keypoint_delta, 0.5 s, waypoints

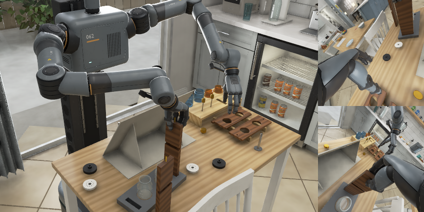R 79 682 1016, 1 100 1, 62 -1 78, 10, tips 17 31 123, 24 57 125, 6 57 124, -13 57 121. L 342 727 1257, 0 100 0, -14 0 99, 84, tips 16 4 124, 28 -96 125, 6 -97 124, -13 -40 66. Base. Camera 937, 2 51 86, 100 -3 0

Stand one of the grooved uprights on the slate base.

R499500500498500496504500503t500498500i500503500m500502500r500503500 L500500500t500500500i500500500m500501500r500500500 B500500500
